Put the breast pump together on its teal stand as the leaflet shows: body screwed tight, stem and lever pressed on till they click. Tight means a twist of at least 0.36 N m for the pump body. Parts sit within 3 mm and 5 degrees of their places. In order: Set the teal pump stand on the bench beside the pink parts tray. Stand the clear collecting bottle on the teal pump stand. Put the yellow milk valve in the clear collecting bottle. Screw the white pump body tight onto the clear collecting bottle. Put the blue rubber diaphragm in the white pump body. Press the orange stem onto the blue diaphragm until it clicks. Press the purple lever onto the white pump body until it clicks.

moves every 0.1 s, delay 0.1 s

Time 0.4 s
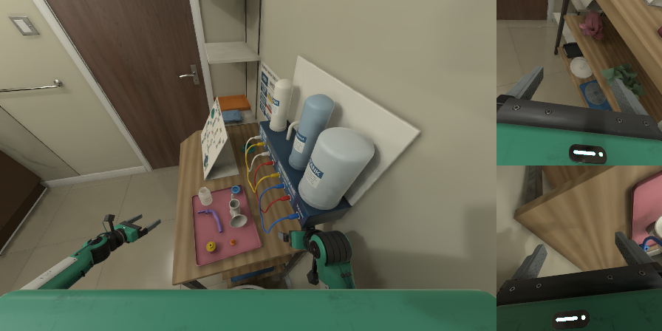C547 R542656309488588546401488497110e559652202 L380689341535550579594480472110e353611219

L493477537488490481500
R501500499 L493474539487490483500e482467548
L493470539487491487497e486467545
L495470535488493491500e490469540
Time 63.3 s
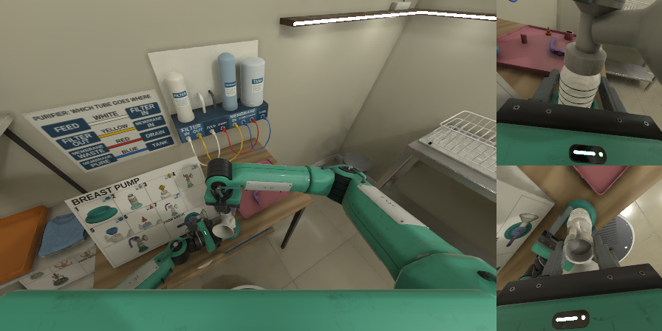C547 R478642323499600500600501491044e570601325 L482666326581514556557500418063e379639225

R501499500500492499500
R501499500500482500500
R501499499500466500500
R501499498500453500500
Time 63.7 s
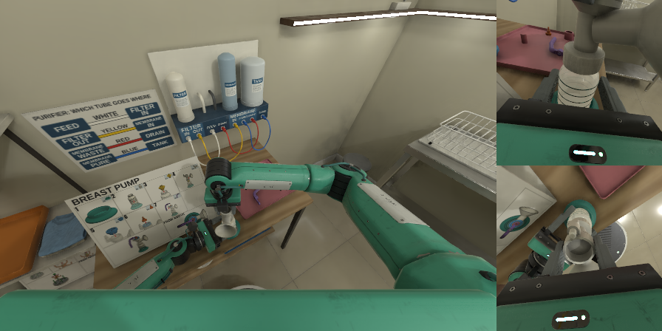C547 R478642323500600500599500510044e570599326 L482666325581514556557500418063e379639224

R501499499500448500500
R501499499500445500500
R501499499500445501500
R501499499500445501500
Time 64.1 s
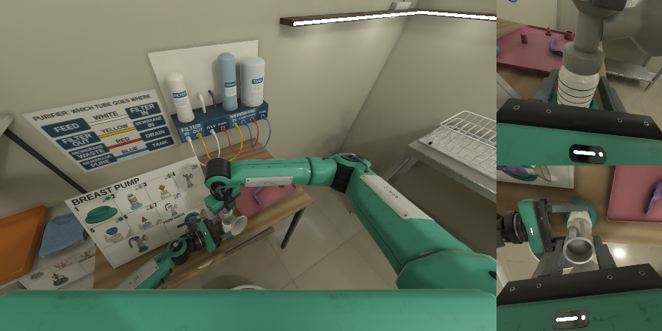C547 R478642323500600500563500577044e570592329 L482666325581514556557500418063e379639224

R501499499500446500500
R500499499500446500500
R500499499500445500500
R501499499500445500500
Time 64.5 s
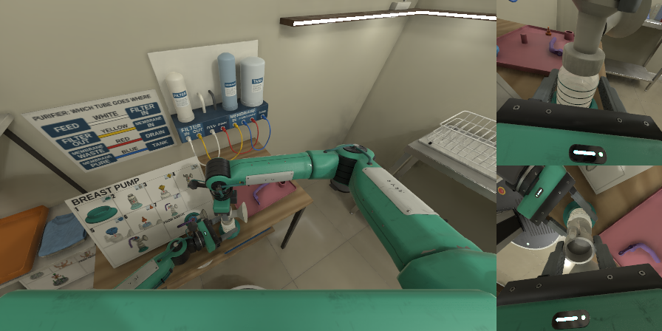C547 R478642323500600500488500599044e570585331 L482666325581514556557500418063e379639224

R501498499500446500500
R501498499500445500500
R501498499500445500500
R501499499500445500500
